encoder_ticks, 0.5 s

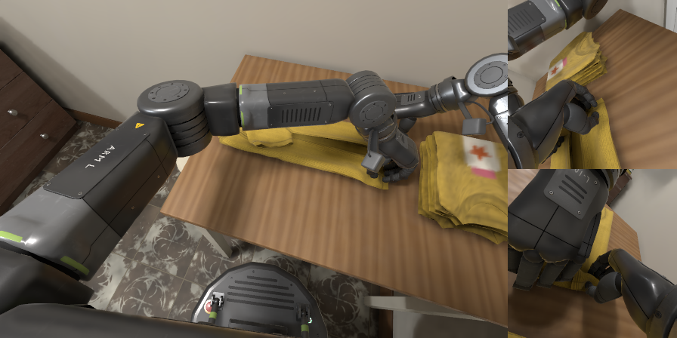R joints 55 47 -35 89 89 -83 -49, 522 -258 16, 0 0 -100, 27 96 0, 16, tips 16 36 121, 21 66 124, 4 69 124, -12 69 122, -28 70 109. L joints 85 -7 -86 74 86 -56 -18, 408 -241 18, 0 -1 -100, 10 99 -1, 13, tips 16 -38 120, 21 -64 124, 4 -69 123, -12 -68 122, -28 -70 109. Torso joints 191. Base. Camera 139 6 476, 49 7 -87, 12 -99 -2
2672,2588,1650,3056,3055,1107,1487,16,16,36,121,21,66,124,4,69,124,-12,69,122,-28,70,109,3014,1964,1071,2895,3027,1415,1844,13,16,-38,120,21,-64,124,4,-69,123,-12,-68,122,-28,-70,109,191,0,0,2048

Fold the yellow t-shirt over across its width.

2672,2582,1646,3054,3049,1110,1491,0,17,45,119,20,56,123,4,62,123,-12,62,122,-28,64,109,3012,1972,1069,2902,3026,1413,1844,0,16,-46,119,21,-56,122,4,-61,124,-12,-61,122,-28,-63,109,191,0,0,2048
